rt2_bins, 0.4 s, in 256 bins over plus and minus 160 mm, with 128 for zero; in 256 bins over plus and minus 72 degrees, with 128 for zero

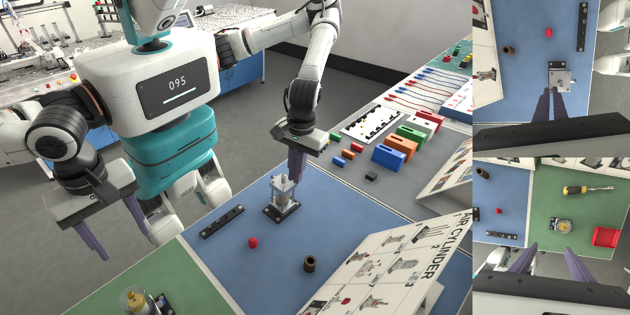R 304 -288 233, 0 0 -100, -8 -100 0, 71. L 407 156 144, 0 0 -100, -100 -6 0, 9. Base. Camera 696 -318 684, -57 51 -65, 71 70 -7

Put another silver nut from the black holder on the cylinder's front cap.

0 128 128 128 128 128 128 113 128 128 126 128 128 128 255 128 128 128
